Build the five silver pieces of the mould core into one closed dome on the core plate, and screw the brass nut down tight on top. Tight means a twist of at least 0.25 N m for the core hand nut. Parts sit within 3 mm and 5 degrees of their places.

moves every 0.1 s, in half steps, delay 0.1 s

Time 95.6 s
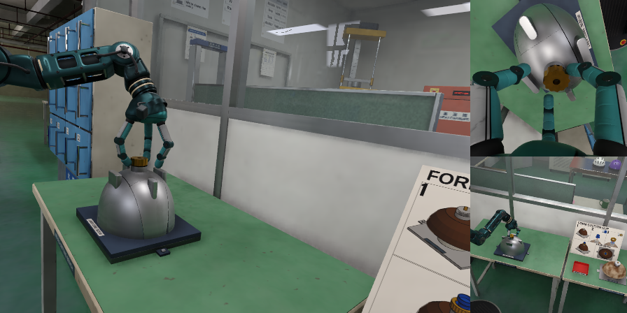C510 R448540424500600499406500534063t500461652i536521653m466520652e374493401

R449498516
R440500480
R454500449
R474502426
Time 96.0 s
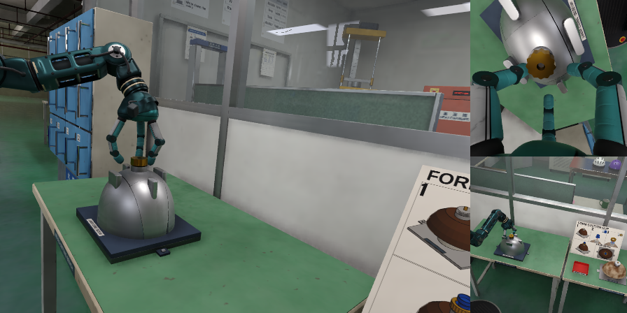C510 R440539428501600500406501533065t500456653i534520652m466520652e367497401

R501502421t500514499
R529500440t500514498
R558500469500500500500t500503499
R570502500t500499500
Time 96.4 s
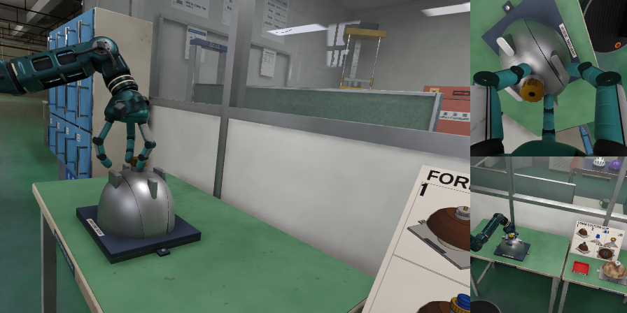C510 R440539414500600500406500534061t500462652i534520652m466520652e365499395

R577498527t500497501m507496500
R560502543m514492499
R523502558m510494499
R487498564m502499499
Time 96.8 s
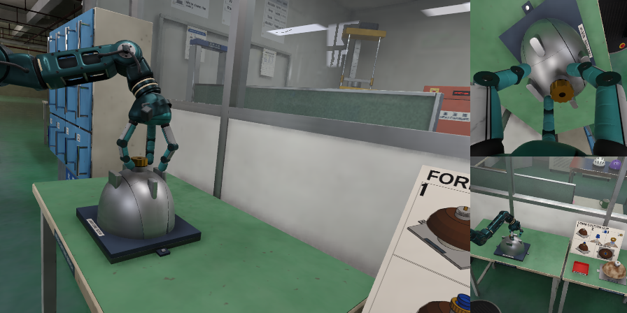C510 R452540419499600500406499533063t500461653i534520652m465520653e376493399

R453496556
R432498550i493496499m498501500
R429498521i488493499
R439504482
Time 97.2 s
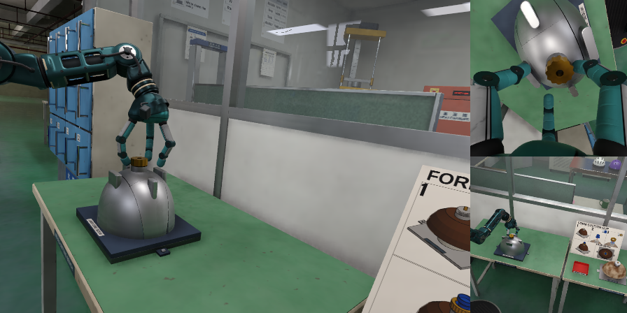C510 R446539429500600500406500533065t500461653i538522653m467519652e373493403

R460502446i499499500
R480502420
R500504411t500511498
R525500436t500513498
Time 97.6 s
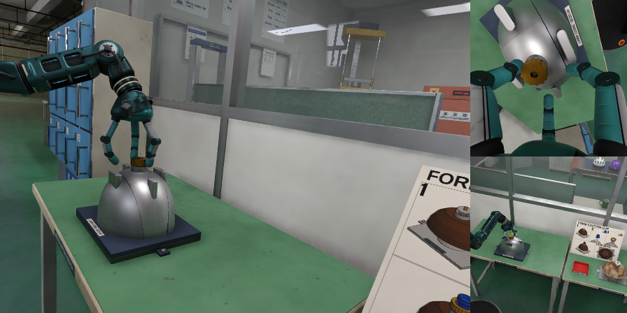C510 R439540422501600500405501532067t500451654i533519653m466519652e364499397

R558498474t500504499
R574502509t500499500
R578500542
R552504557m512493499
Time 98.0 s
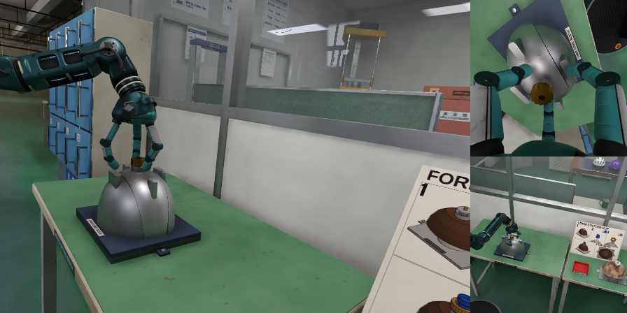C510 R445539416500600500405500532068t500463652i533519653m456525653e371496396

R506502564
R463496557m502499500
R429496544m499500500
R423498519i490494498
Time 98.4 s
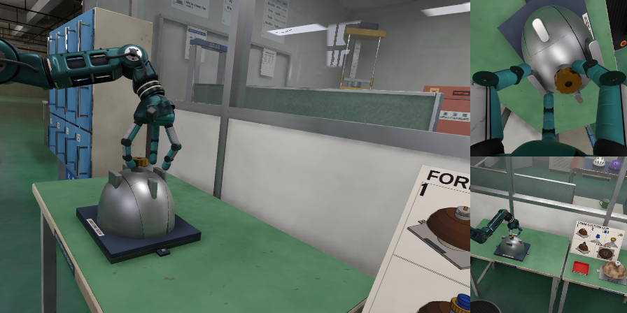C510 R450540425499600499406499533067t500461652i543525654m467519652e375492402

R440504476
R468504441i499499500
R496506414t500508499
R521504422t500512499
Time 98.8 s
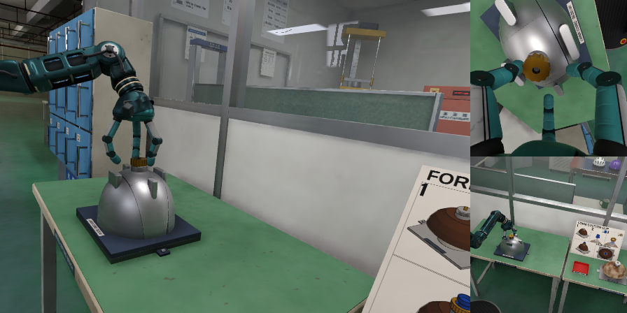C510 R439540425502600500405502532067t500451653i533519652m466520652e365499398

R551498461
R566500502t500501500
R571500538t500498500m508495499
R552502557m513493498
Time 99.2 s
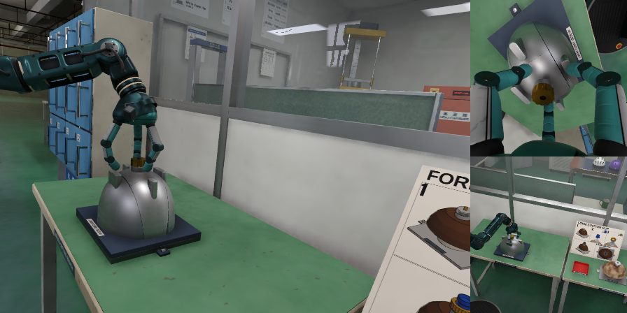C510 R445540416500600501405500532068t500463652i534520652m456525654e371496396

R508502565m507496499
R464498556m501499500
R430498542
R422498516i489494498m498501500
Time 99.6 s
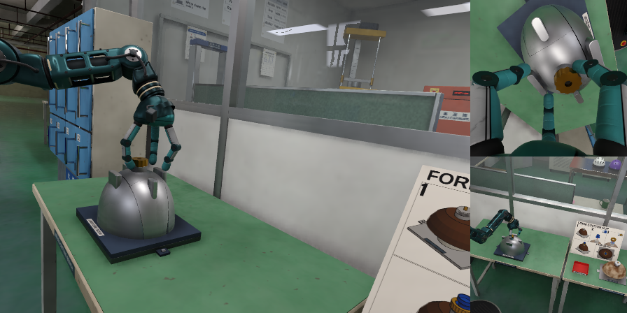C510 R450541425499600499406499533068t500461652i543525653m468519652e375492402

R439502473i494497499m499501500
R468502441i499499500
R498504417t500509499
R524502426t500513499
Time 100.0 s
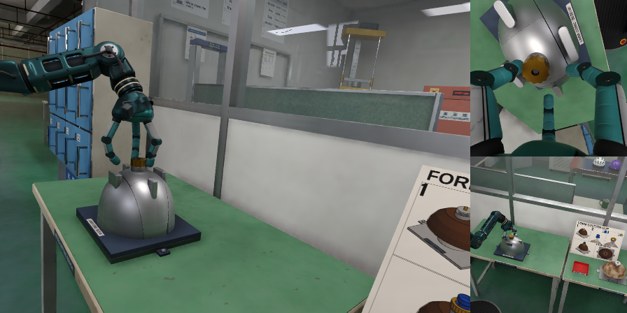C510 R439540424502600500405502532068t500451653i533519652m466520652e365499398

R554496460
R560498501t500501500
R538496534t500498500m508495499
R500500547m513492499
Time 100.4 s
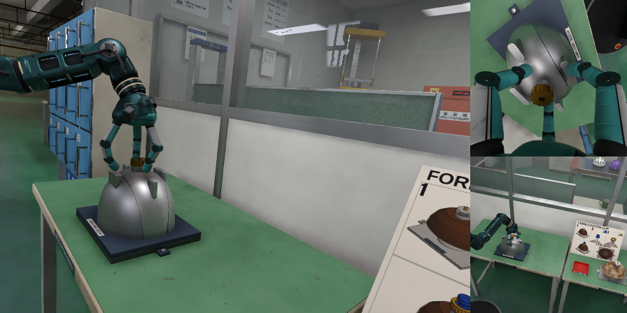C510 R445540415500600501405500532068t500463652i534519652m456526653e370497396

R484502530m509495499
R488496509m502499500
Rm499501500
hold
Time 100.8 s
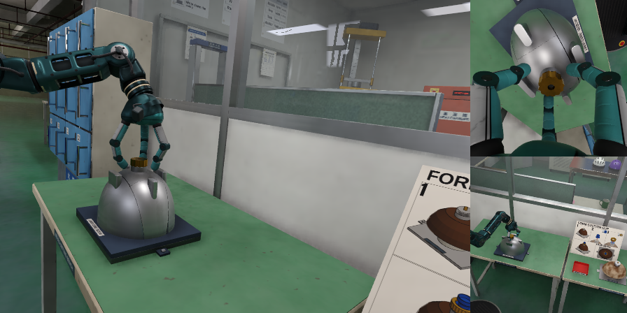C510 R445540421500600500406500533060t500461652i534519652m468518652e370496399

hold
R503502502m501500500
R503500502t500506500i495497500m505497500
R501498503t500512500i490494500m510494500
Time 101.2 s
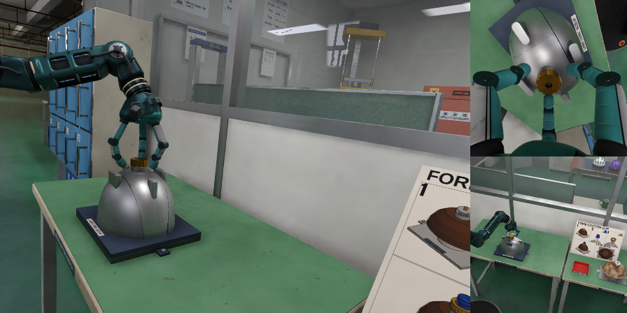C510 R445540422500600500406500533061t500461652i534519652m467519652e370496399

Rt500512500i490494500m510494500
Rt500512500i490494500m510494500
R499500502t500506500i495497500m505497500
Rt500508496i488493494m512493494
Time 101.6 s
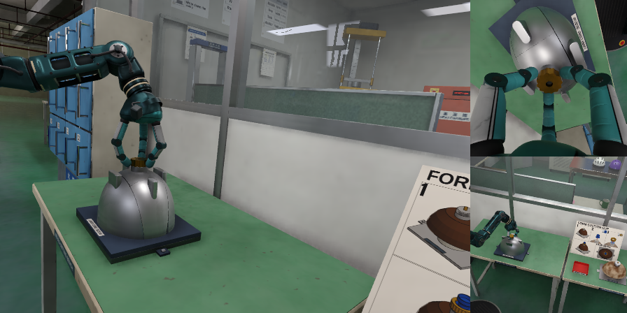C510 R445540422500600500406500533037t500474653i524514653m477514653e371496399

Rt500521489i472484482m527484483
Rt500531481i460477469m538478470
Rt500531481m538478470
Rt500530482
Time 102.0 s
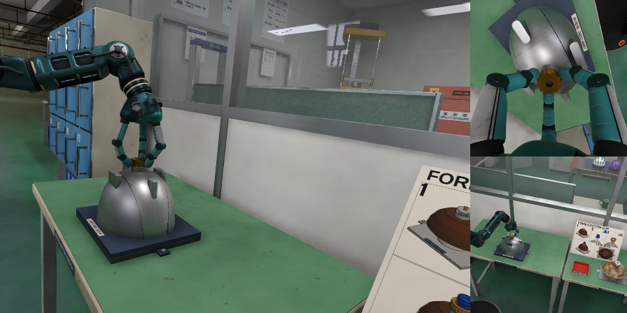C510 R445540422500600500406500533033t500476651i522513652m479512652e370496399

Rm537479471
hold
R499496502
R497494501
R496492500
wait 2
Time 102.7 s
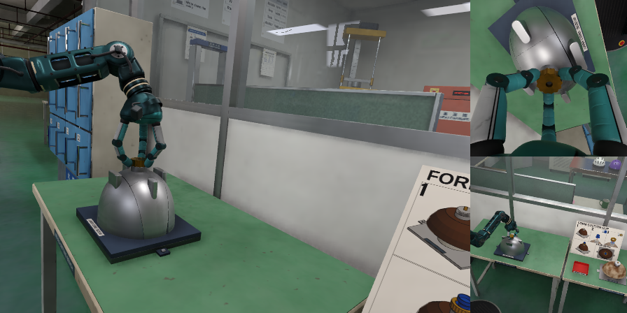C510 R445540422500600500406500533032t500476651i522513652m479512651e370496399

R497492501500514500500
R497492501500528500500
R497492501500534500500
R497492501500534500500
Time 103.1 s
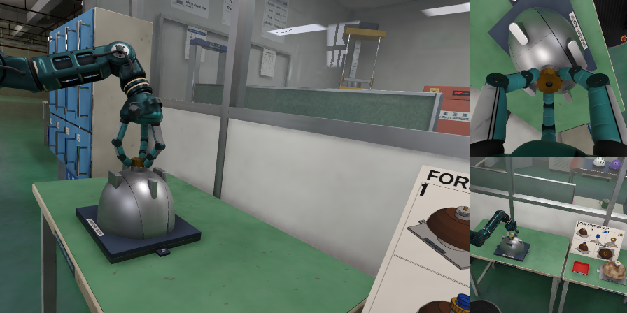C510 R445540422500600500409500541032t500476651i522513652m479512651e371495400

R497492501500534500500
R496492502500534500500
R496492502500536500500
R496492502500536500500
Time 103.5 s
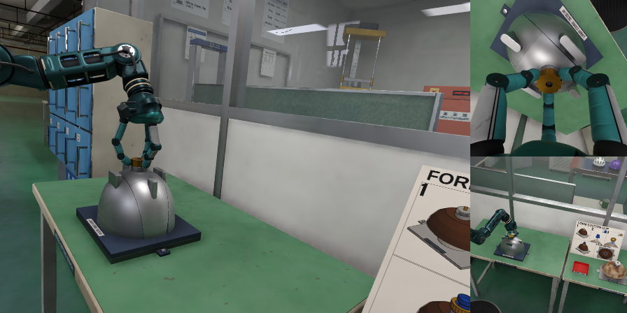C510 R445540422499600500421500562032t500476651i522513652m479512651e374493402

R496492502500534500500
R496492502500534500500
R496492502500536500500
R496492502500536500500
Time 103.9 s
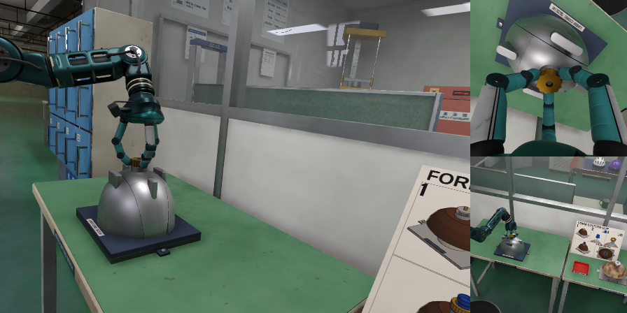C510 R445540422499600500438500578032t500476651i522513652m479512651e376491404

R496492502500528500500
R496492502500520500500
R496492502500516500500
R495492504500516500500
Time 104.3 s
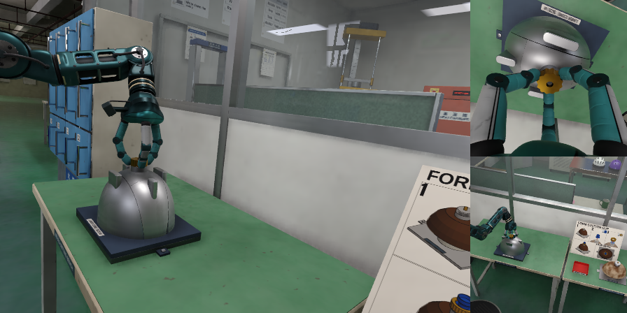C510 R445540422499600500452500588033t500477651i523513652m479512651e379488406

R495492504501516498500
R497492505501514498500
R498492503500514500500
R498492503500514500500
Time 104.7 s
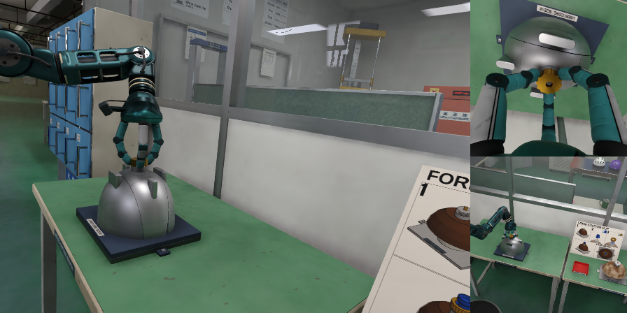C510 R445540422500600500460500592032t500476651i522512652m479512651e380488406

R498492503500512500500
R498494503500512500500
R498494503500514500500
R498494503501516498500
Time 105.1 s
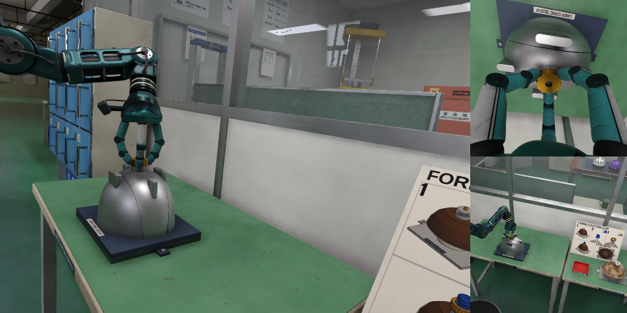C510 R445540422499600500467500595032t500476651i521512652m479512651e381486407

R498494503501522498500
R498494503500528500500
R499494502500526500500
R499494502500520500500
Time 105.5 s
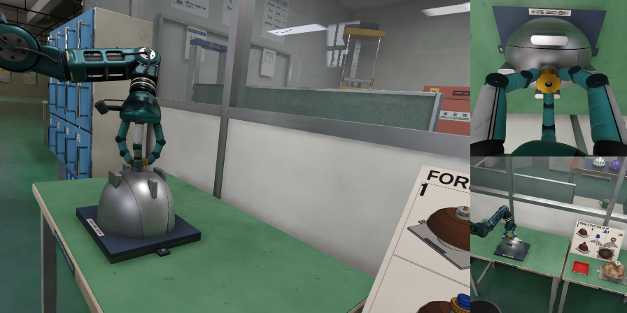C510 R445540422500600500480500598032t500476651i521512651m479512651e383484408

R499494502500518500500
R497498501500500500500
hold
hold
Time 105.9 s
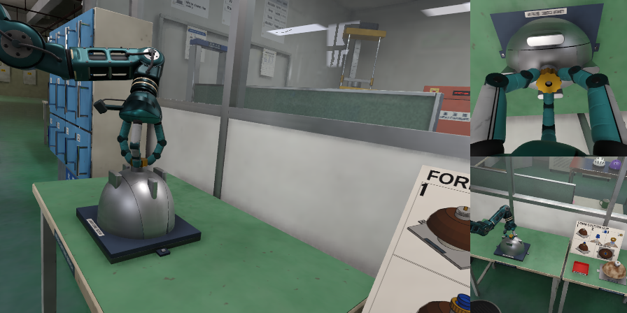C510 R445539422500600500486500599032t500476651i521512651m479512651e384483408

hold
R497498501500502500500
hold
R497498501500508500500
R498498499500516500500
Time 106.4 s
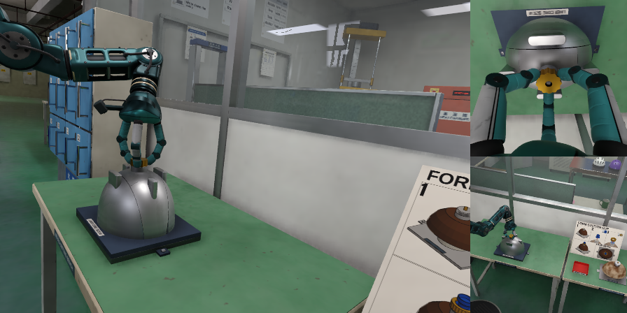C510 R445539422500600500485500599032t500476651i521512651m479512651e384484408

R498498499500520500500
R498498499500522500500
R499498502500518500500
hold
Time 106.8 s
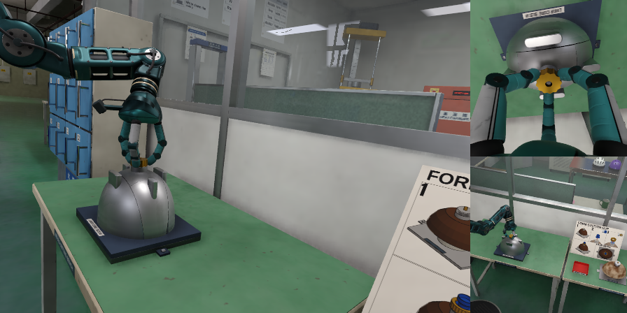C510 R445539422500600500496500600032t500476651i521512651m479512651e385482408

hold
Rt500526486i467481477m533481477
R499496502t500511495i485491493m515491493
Rt500499500i500500501m500500501
R498492499i501500500m499500500
R498484499t500499500i501501500m499501500
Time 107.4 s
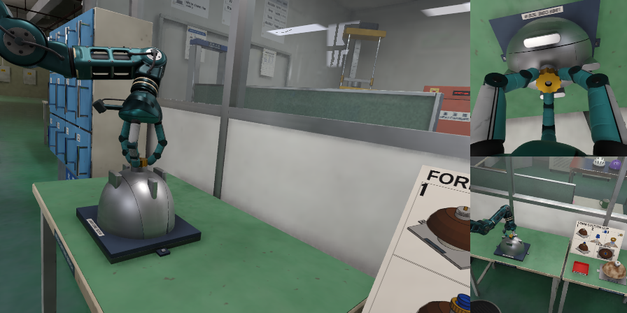C510 R445539422500600500497500600034t500474651i522513652m478513652e386482409

R500482500t500499499i501501499m499501499
R502488501t500497499i504502499m497502499
Rt500492500i508504500m493504500
Rt500493501
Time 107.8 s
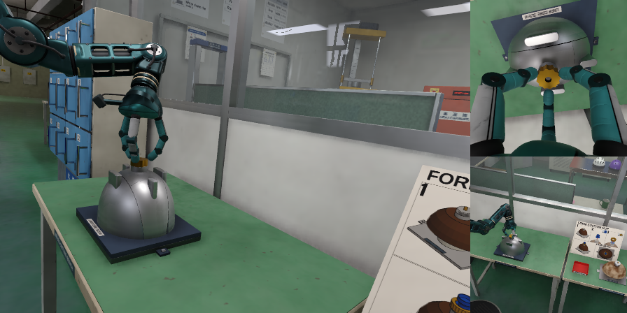C510 R445536422500600500499500600039t500472651i524514652m476514652e386481409

hold
Rt500498501
hold
R499500497
R499502497
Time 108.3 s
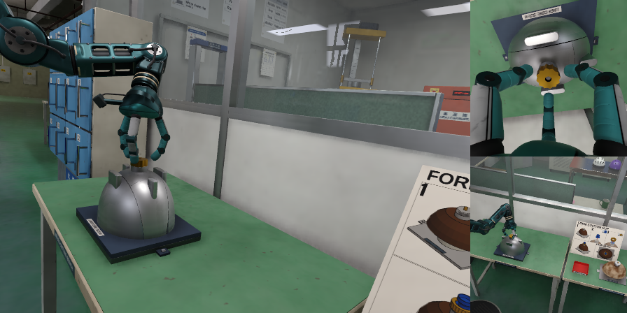C510 R445536422500600500499500600054t500464652i531518652m470518652e386481409

hold
hold
hold
R500492500501494494500
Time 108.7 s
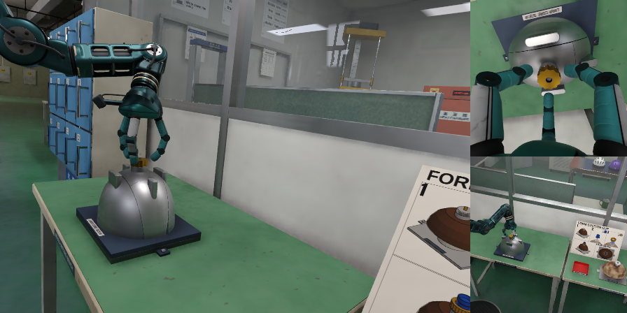C510 R445537422500600500499500600054t500464652i531518652m470518652e386481408

R500482500504486486500
R497472501507476476500
R494462499508466467500
R490456497508460460500
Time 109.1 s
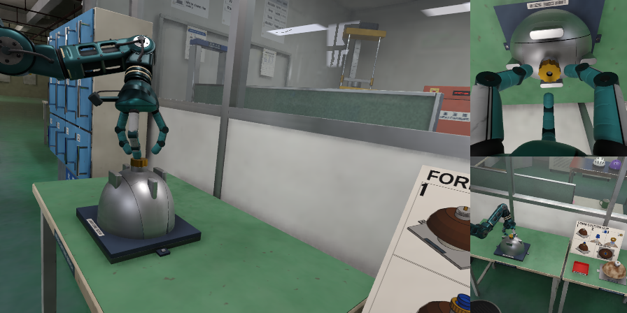C510 R445532422512599504487497599054t500464652i531518652m469518652e381487406

R485452493503458455500
R482450491500458453500
R477450491498460452500
R476452490497462451500
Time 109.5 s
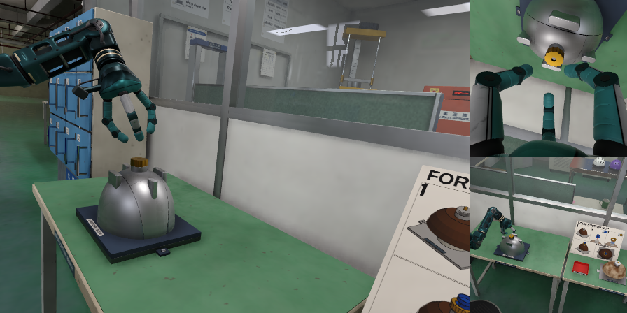C510 R443522421540591514458504591054t500464652i531518652m469518652e364499399

R475452492493462449500
R478454494490464450500
R483456494489468452500
R490464497491476460500
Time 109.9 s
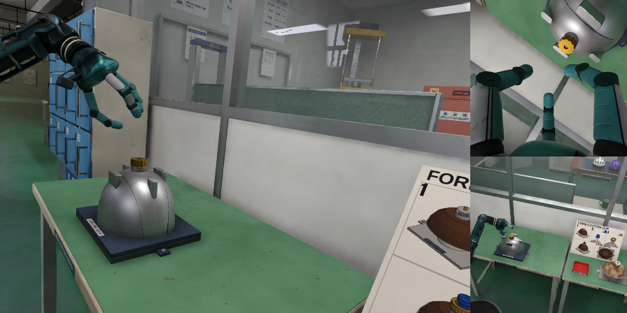C510 R438511419564574523441527576054t500464652i531518652m469518652e346506389

R494474499492484470500
R499488502496492484500
hold
hold
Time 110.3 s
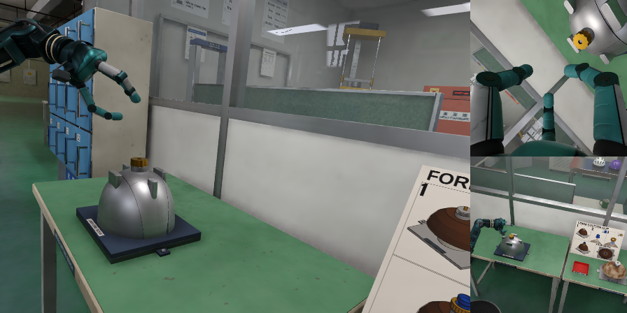C510 R437506419573562527440541569054t500464652i531518652m469518652e336508383

hold
hold
hold
hold
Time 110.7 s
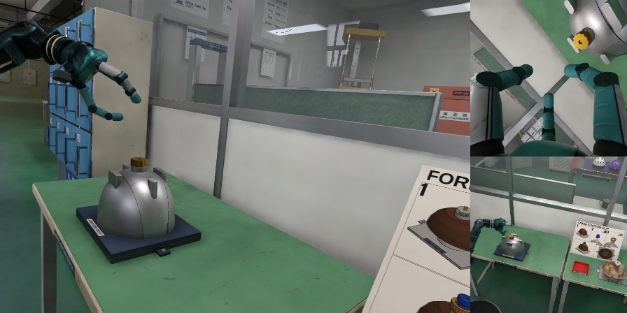C510 R438507419573562527440541569054t500464652i531518652m469518652e336508383

hold
hold
hold
hold
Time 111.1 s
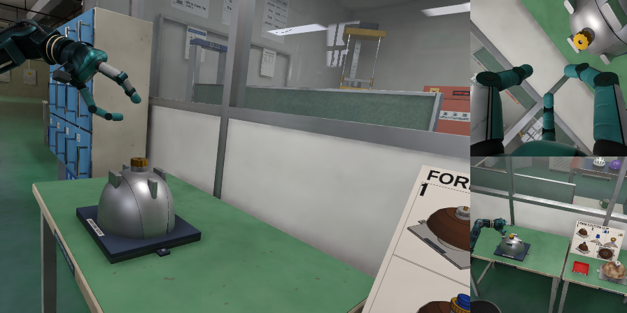C510 R438507419573562527440541569054t500464652i531518652m469518652e336508383

done
